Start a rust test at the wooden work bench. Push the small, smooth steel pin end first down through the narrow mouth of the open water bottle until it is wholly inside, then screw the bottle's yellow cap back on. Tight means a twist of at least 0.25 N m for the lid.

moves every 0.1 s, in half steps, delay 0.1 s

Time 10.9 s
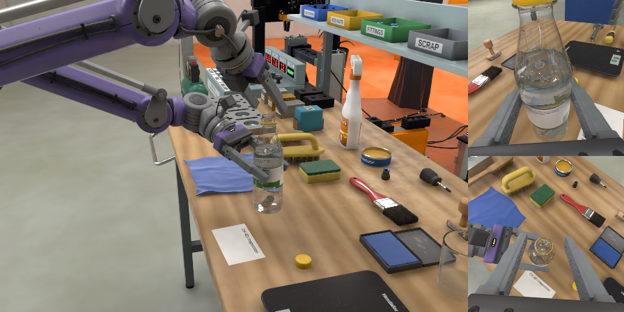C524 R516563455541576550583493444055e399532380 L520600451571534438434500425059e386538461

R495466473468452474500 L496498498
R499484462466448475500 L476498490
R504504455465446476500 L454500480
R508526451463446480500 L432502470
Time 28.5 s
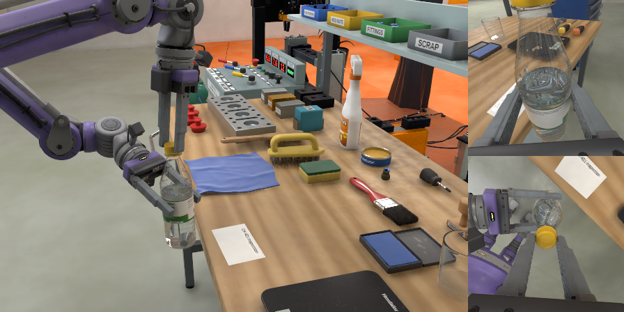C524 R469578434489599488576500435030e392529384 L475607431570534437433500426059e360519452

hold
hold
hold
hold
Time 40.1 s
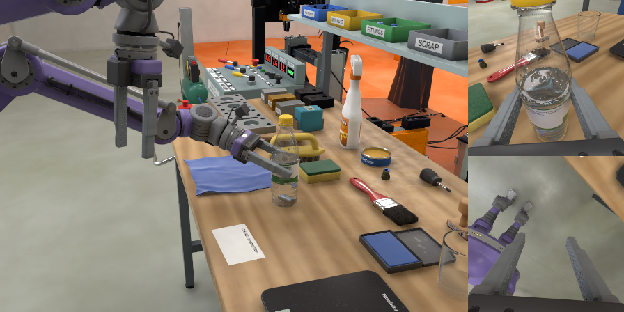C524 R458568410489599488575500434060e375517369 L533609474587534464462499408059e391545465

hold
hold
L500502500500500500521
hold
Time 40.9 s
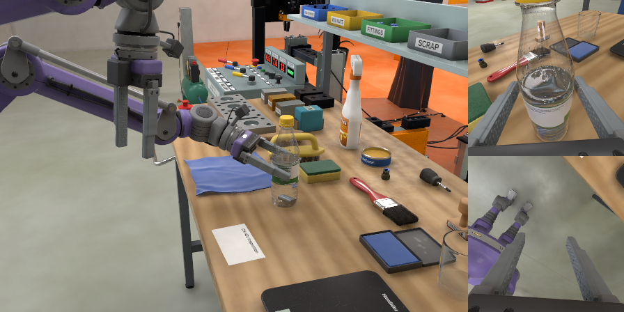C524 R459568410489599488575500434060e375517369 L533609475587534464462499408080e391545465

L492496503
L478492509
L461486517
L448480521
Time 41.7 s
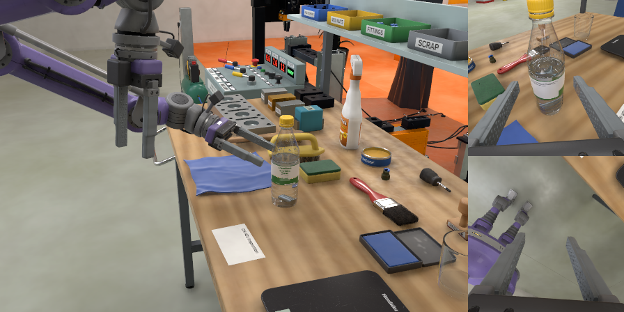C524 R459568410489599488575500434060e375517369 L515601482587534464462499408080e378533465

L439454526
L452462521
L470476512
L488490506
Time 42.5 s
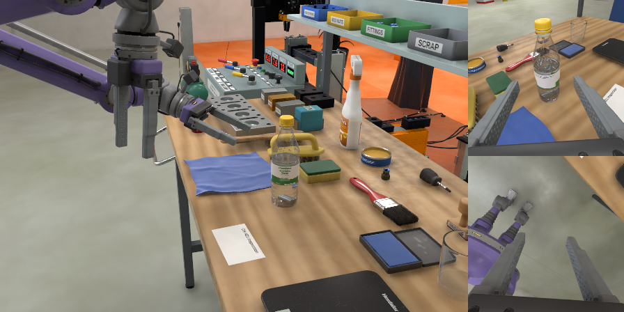C524 R459568410489599488575500434060e375517369 L503592487587534464462499408080e369526464

hold
hold
hold
hold
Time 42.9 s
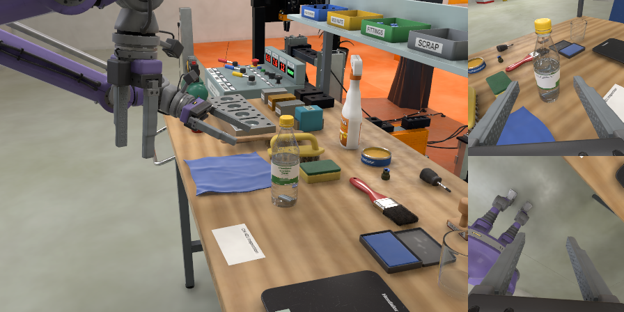C524 R459568410489599488575500434060e375517369 L503592487587534464462499408080e369526464

hold
hold
hold
hold
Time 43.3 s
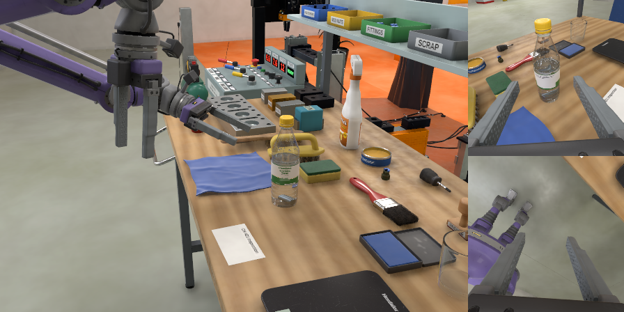C524 R459568410489599488575500434060e375517369 L503592487587534464462499408080e369526464

hold
hold
hold
hold
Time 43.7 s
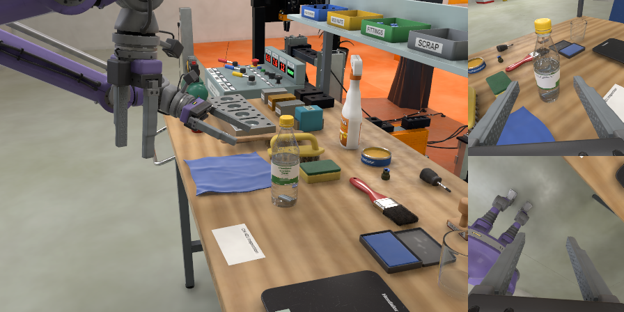C524 R459568410489599488575500434060e375517369 L503592487587534464462499408080e369526464

hold
hold
hold
hold
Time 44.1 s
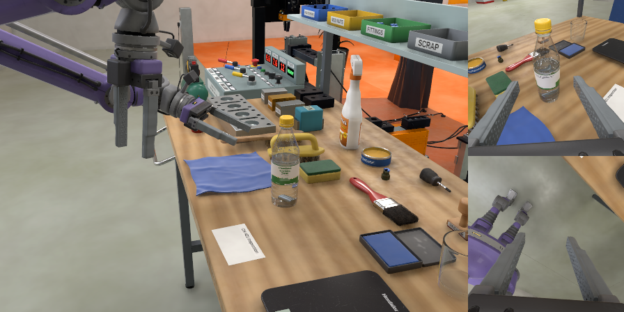C524 R459568410489599488575500434060e375517369 L503592487587534464462499408080e369526464

hold
hold
hold
hold
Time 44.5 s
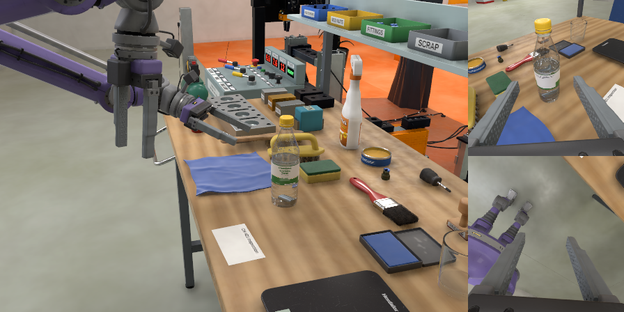C524 R459568410489599488575500434060e375517369 L503592487587534464462499408080e369526464

hold
hold
hold
hold
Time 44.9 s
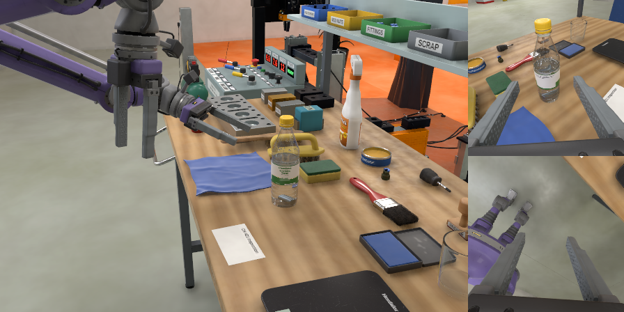C524 R459568410489599488575500434060e375517369 L503592487587534464462499408080e369526464

hold
hold
hold
hold
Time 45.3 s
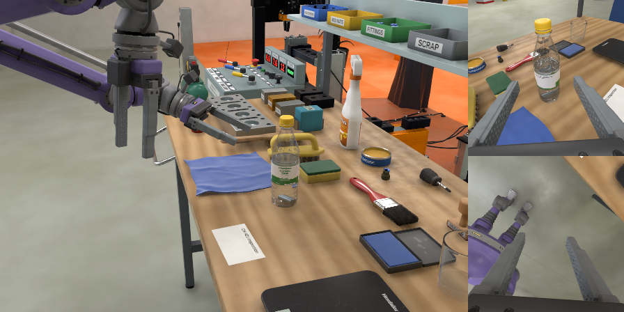C524 R459568410489599488575500434060e375517369 L503592487587534464462499408080e369526464

hold
hold
hold
hold
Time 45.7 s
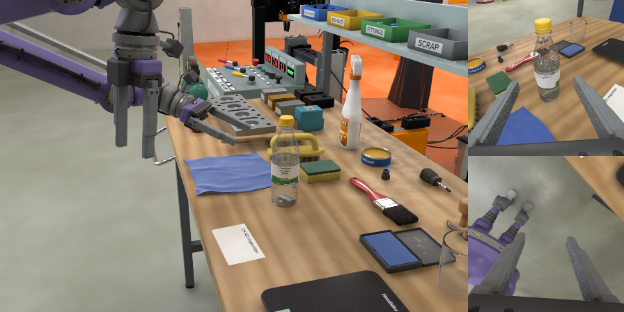C524 R459568410489599488575500434060e375517369 L503592487587534464462499408080e369526464

hold
hold
hold
hold
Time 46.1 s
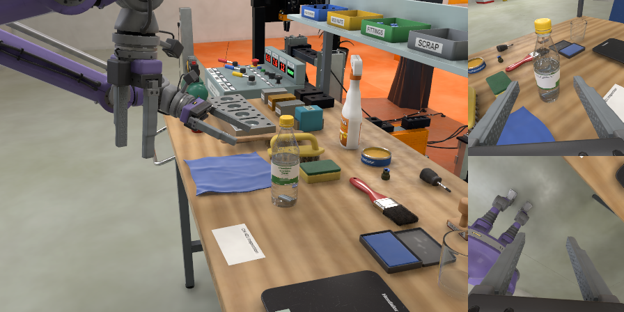C524 R459568410489599488575500434060e375517369 L503592487587534464462499408080e369526464

hold
hold
hold
hold
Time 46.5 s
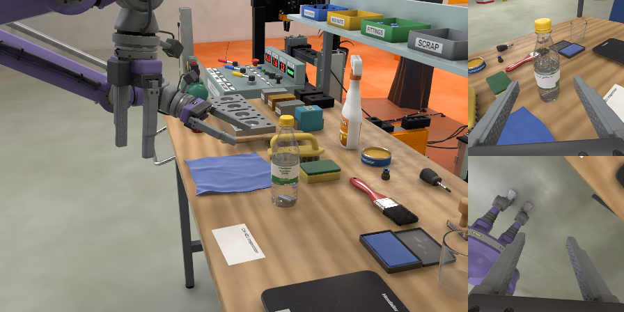C524 R459568410489599488575500434060e375517369 L503592487587534464462499408080e369526464

done
